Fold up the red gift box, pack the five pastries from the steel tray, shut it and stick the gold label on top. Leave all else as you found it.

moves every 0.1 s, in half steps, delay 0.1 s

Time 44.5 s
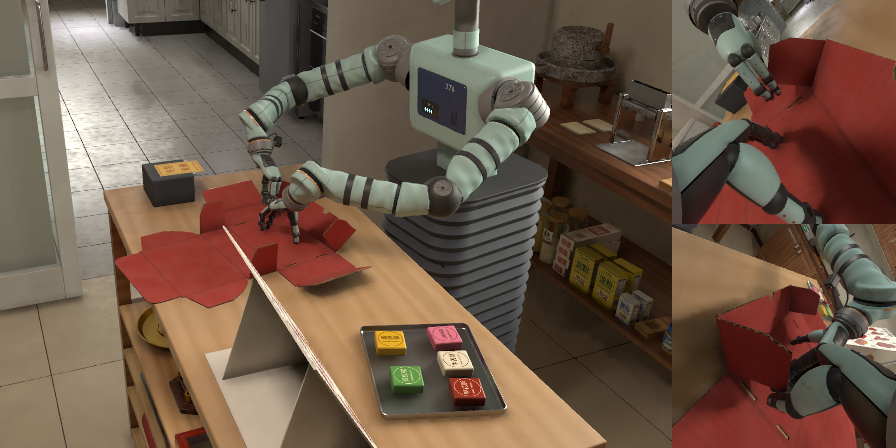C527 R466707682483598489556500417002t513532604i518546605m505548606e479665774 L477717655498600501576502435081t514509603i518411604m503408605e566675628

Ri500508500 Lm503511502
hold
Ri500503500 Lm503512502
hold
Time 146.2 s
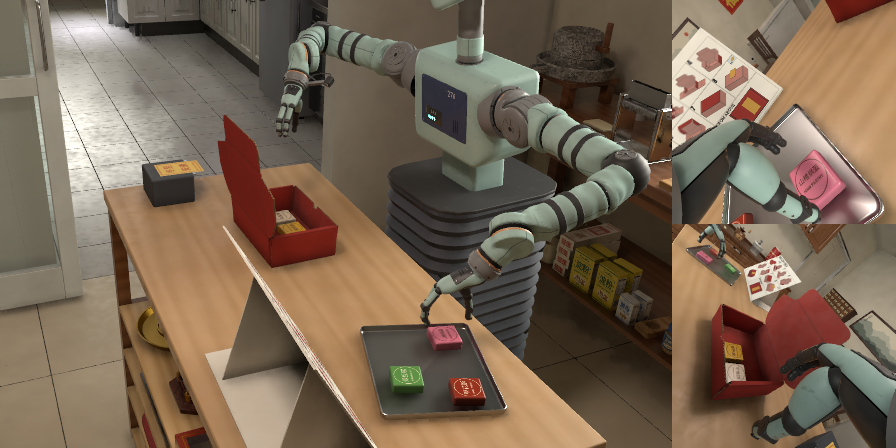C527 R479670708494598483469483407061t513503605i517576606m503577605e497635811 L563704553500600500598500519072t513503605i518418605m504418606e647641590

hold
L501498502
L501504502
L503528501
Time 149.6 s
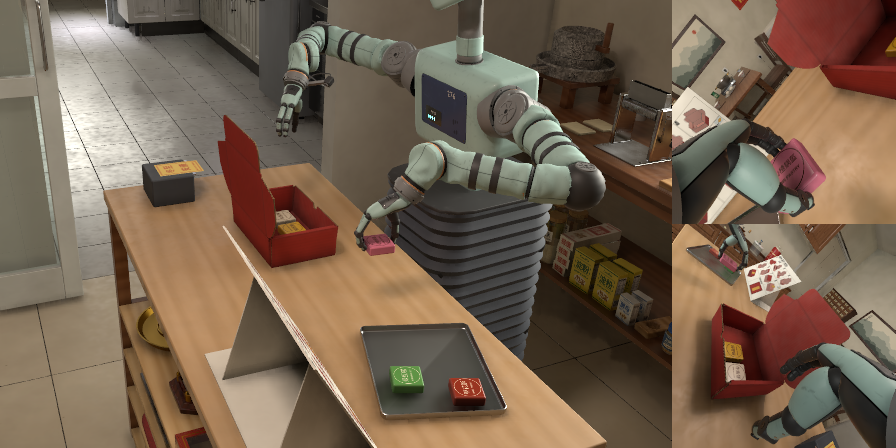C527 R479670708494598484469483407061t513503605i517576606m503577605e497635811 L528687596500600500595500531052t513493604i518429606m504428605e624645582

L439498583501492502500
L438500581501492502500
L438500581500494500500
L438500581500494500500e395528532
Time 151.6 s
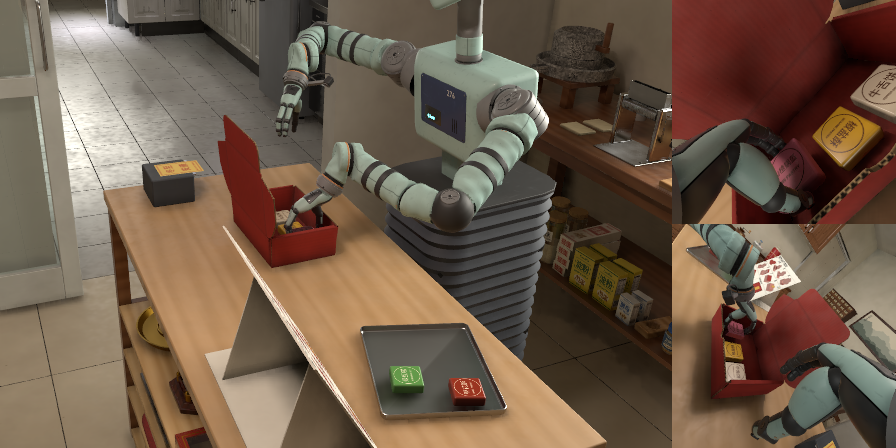C527 R479670709495598483469482407061t513503605i517576606m503577605e497635811 L492711643500600500590500544052t513493605i518429606m504428605e569671603

L504516499t500497500i500502500m500501500
Lt501500500i500499500m500499500
L503496501t501501500i500498500m500499500
Lt500502500i500498500m500498500
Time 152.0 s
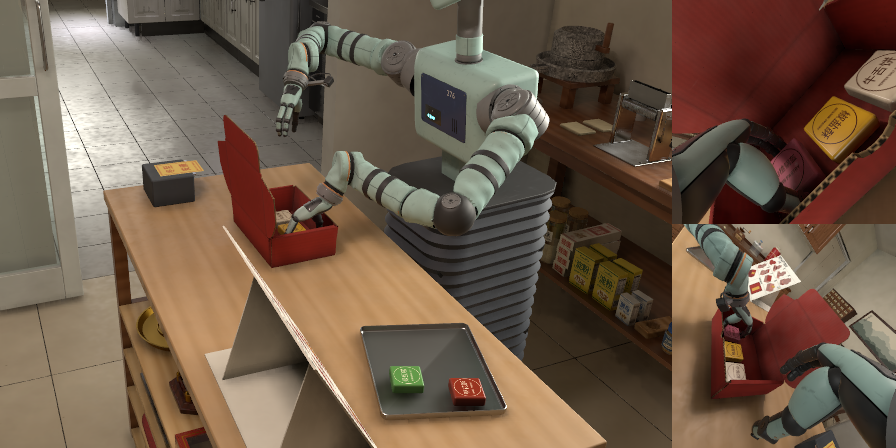C527 R479670709495598483469482407061t513503605i517576606m503577605e497635811 L492714643500600500590500544054t513494605i518428606m504427605e570674604

Lt500502500i500498500m500497500
L502496499t500503500i500497500m500496500
Lt500503500i500498500
L502492499m500499500
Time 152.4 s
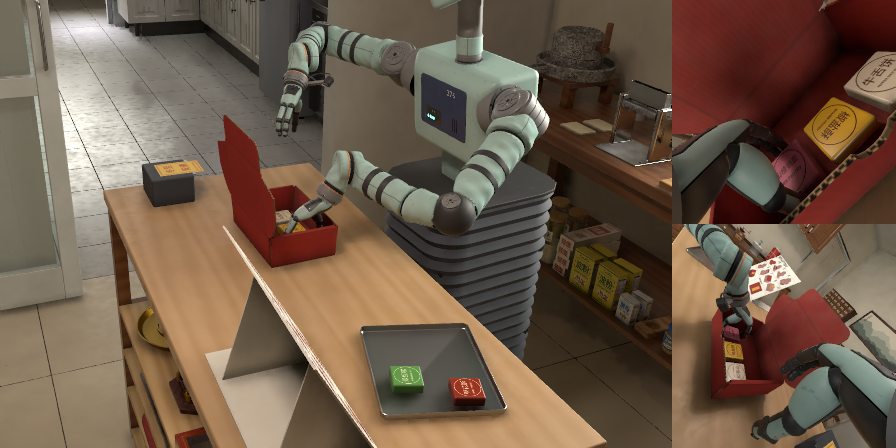C527 R479670709495598483469482407061t513503605i517576606m503577605e497635811 L492714643500600500590500544060t513497605i518425606m504424605e570674604

L502466499i500499500
L504434499
L504412499
L504400494
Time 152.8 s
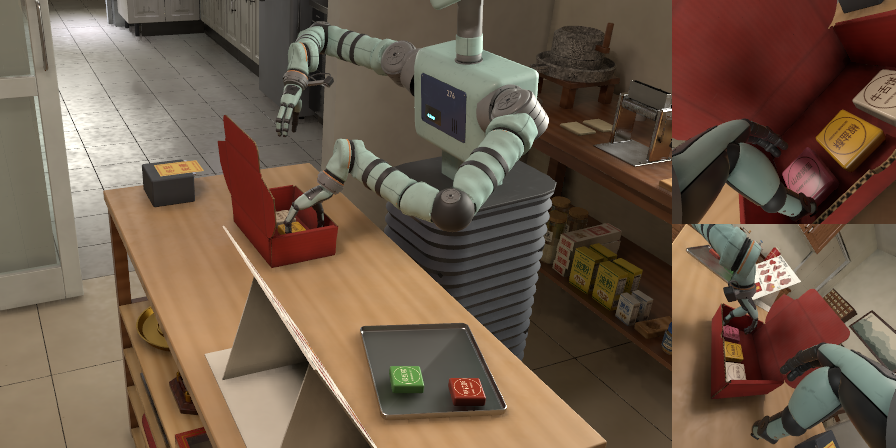C527 R479670709495598483469482407061t513503605i517576606m503577605e497635811 L492705643500600500590500544062t513498605i518424606m504423605e569671603

L515414468499502498500
L528440436497506499500t500501500i500499500m500499500
L537468414496508499500
L542490404495508497500i500499500
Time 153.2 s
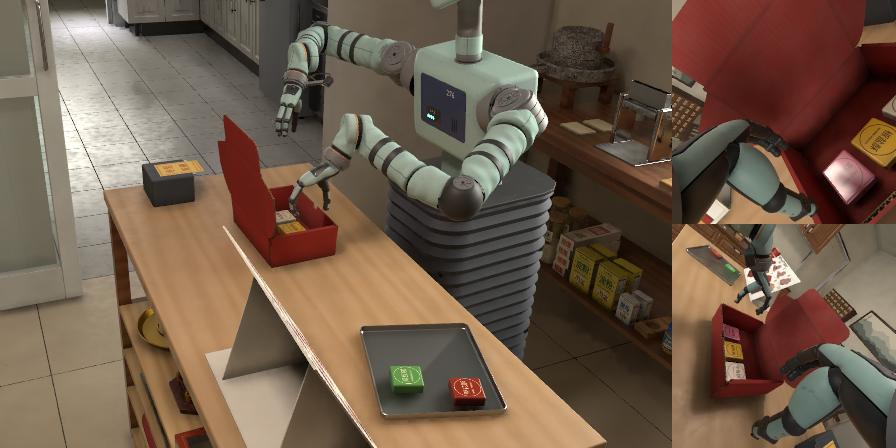C527 R479671709495598483469482407061t513503605i517576606m503577605e497635811 L496689633500600498591501541063t513499605i518423606m504423605e571661597

L542498402495510497500m500499500
L542498402493510498500t500501500i500499500
L542498402493510498500
L542498402493510498500t500501500i500499500m500499500
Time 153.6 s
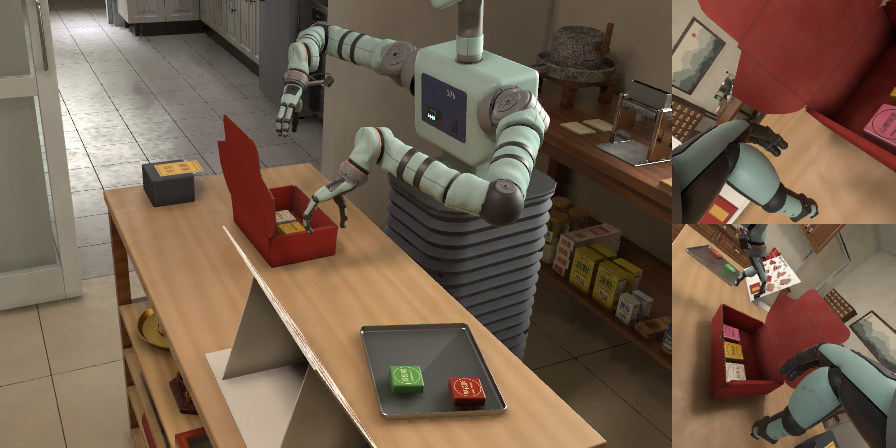C527 R479670709495598483469482407061t513503605i517576606m503577605e497635811 L505689611501600494594501534065t513500605i518422606m504422605e589658587

L541498400494508500500
L541500400496508499500t500501500i500499500m500499500
L542500402495510497500m500499500
L542498402493510498500t500501500i500498500m500499500
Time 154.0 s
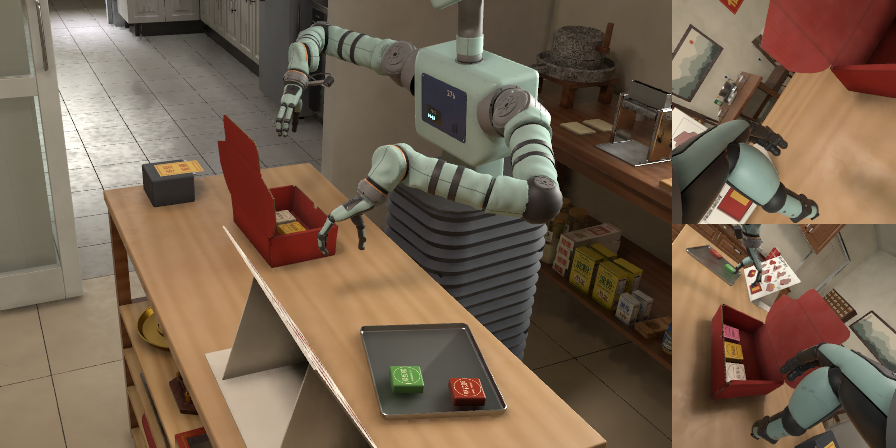C527 R479670709495598483469482407061t513503605i517576606m503577605e497635811 L514689589502599490596501527067t513501605i518421606m503421605e606654583

L542498402493508498500m500499500
L542498404493508498500t500501500m500499500
L542498404494510500500m500499500
L542498402494510500500t500501500m500499500
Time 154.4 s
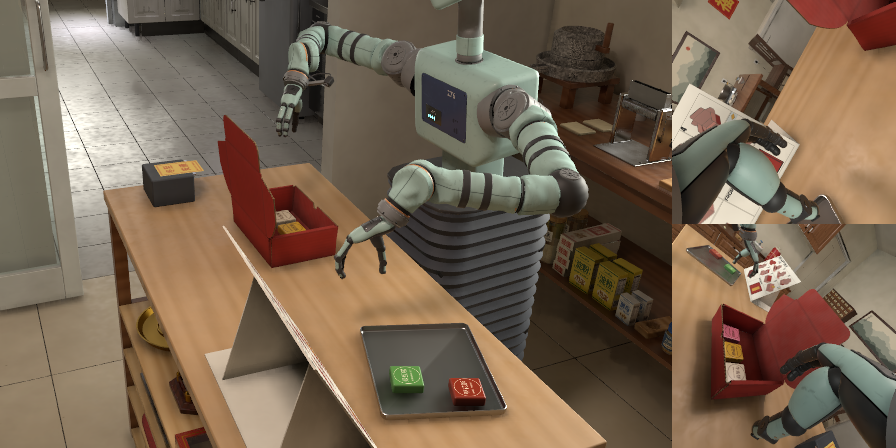C527 R479670709495598483469482407061t513503605i517576606m503577605e497635811 L523689567502599485598501520069t513502605i518420606m503420605e617649582

L542500402493510498500m500499500
L542500404493508498500t500501500i500499500m500499500
L541498405493508498500m500499500
L541500405493510498500m500499500
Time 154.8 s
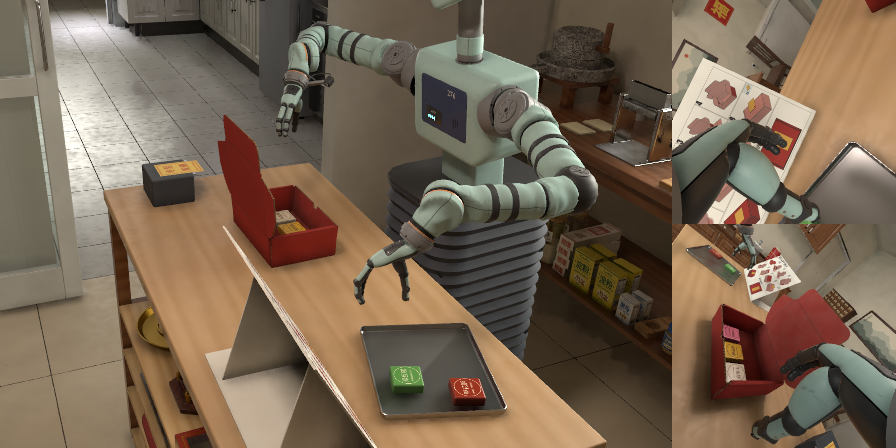C527 R479670708495598483469482407061t513503605i517576606m503577605e497635811 L532690544502598481599501512071t513503605i518419606m503419606e621648582

L539508405493510498500
L537522412493508498500
L526554439493506498500
L515576470
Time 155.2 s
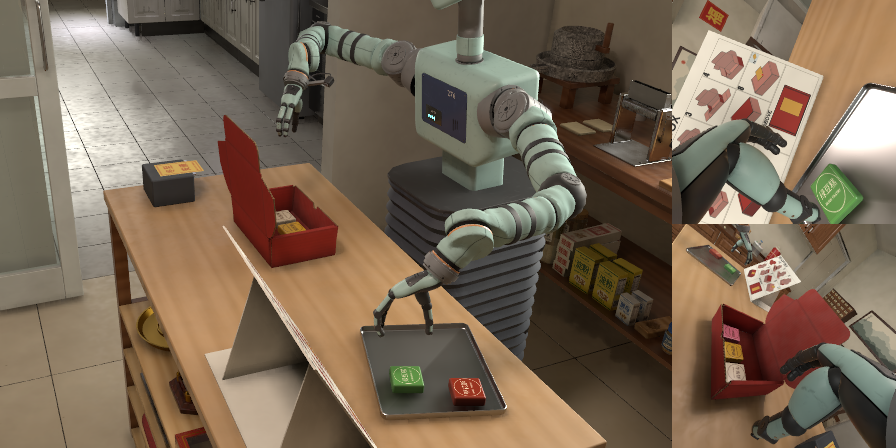C527 R479670708494598483469482407061t513503605i517576606m503577605e497635811 L540694524501597478600501505072t513503605i518418606m503419606e616651582

L507552489
L502516499
hold
hold
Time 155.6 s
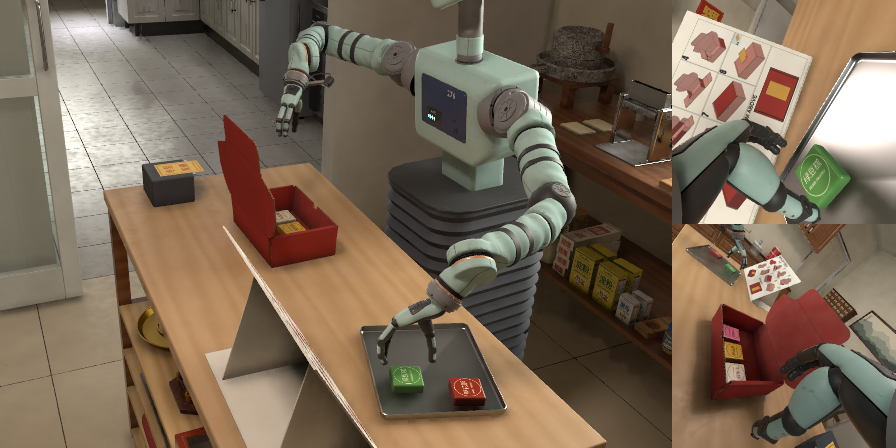C527 R479670708494598483469483407061t513503605i517576606m503577605e497635811 L541704521501597476600500505072t513503605i518418606m503419606e613657583

hold
hold
L499496504
L499494504
hold
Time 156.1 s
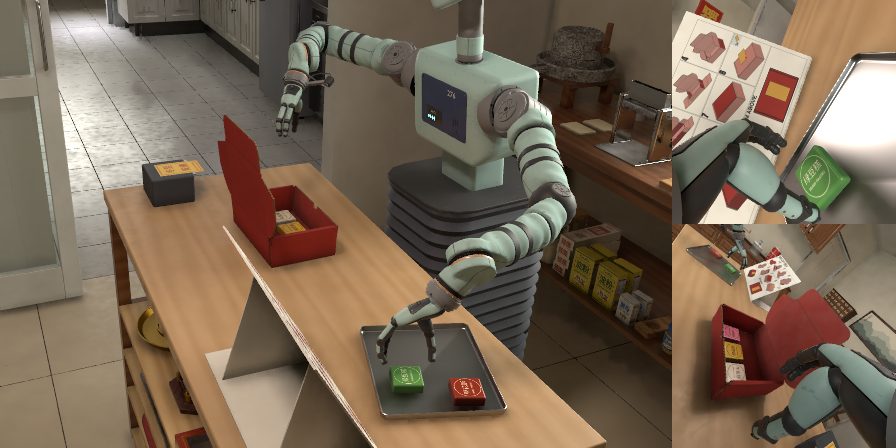C527 R479670708495598483469483407061t513503605i517576606m503577605e497635811 L541704521501597476600500505072t513503605i518418606m503419606e613657583

hold
hold
L503526501
L504554501500502500500
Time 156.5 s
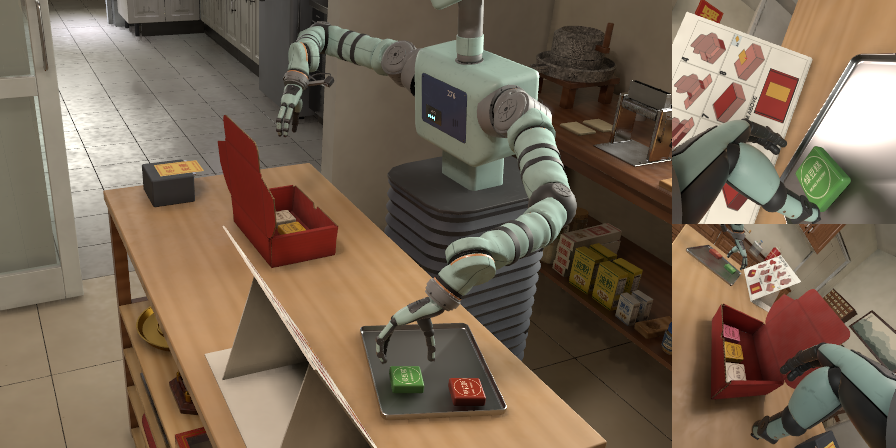C527 R479670708494598483469483407061t513503605i517576606m503577605e497635811 L541704521501597476600500505072t513503605i518418606m503419606e613657583

L503550501
L503534501
L503516503
hold
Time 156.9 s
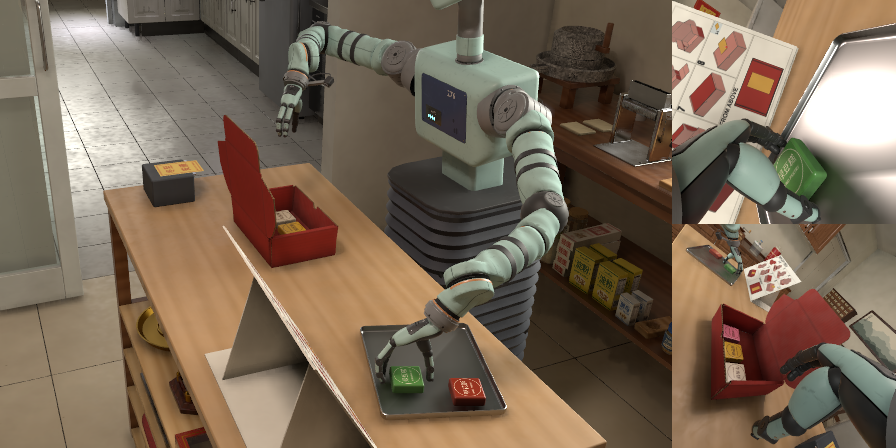C527 R479670708495598483469483407061t513503605i517576606m503577605e497635811 L541715521501597476600500504072t513503605i518418606m503419606e611662585

hold
Lt500497500i500501500m500502500
Lt500492500i500507500m500508500
Lt500489500i500511500m500512500
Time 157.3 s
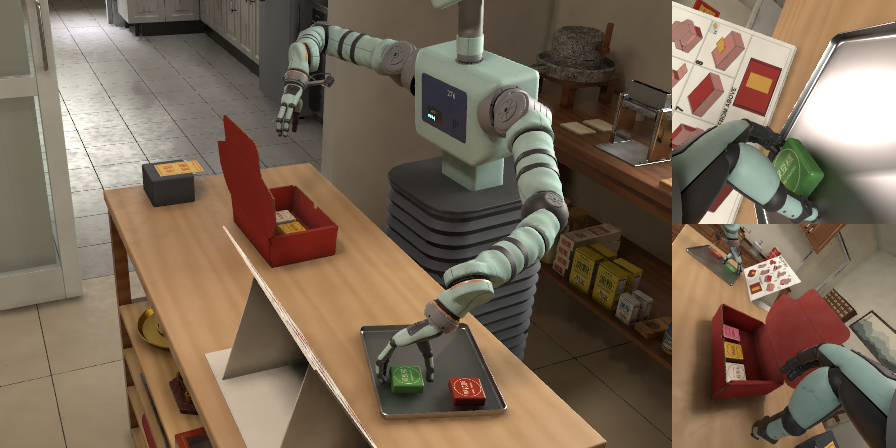C527 R479670708494598483469483407061t513503605i517576606m503577605e497635811 L541715521501597476600500504069t513501605i518419606m503420606e611663585

L501496502t500489500i500510500m500512500
Lt500491500i500510500m500505500
Lt500499500i500499500m500500499
Lt500495500i499500500m500501499
Lt500490500i499503500m500503500
